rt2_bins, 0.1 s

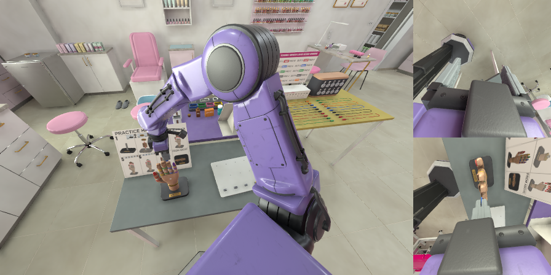R 499 -171 317, 0 0 -100, 87 -49 0, 1. L 298 440 369, 0 0 -100, 99 12 0, 94. Head -42 45. Camera 110 -54 801, 53 -47 -71, -67 -74 0

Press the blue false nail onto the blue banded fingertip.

0 128 128 126 128 128 128 254 128 128 128 128 128 128 0 128 128
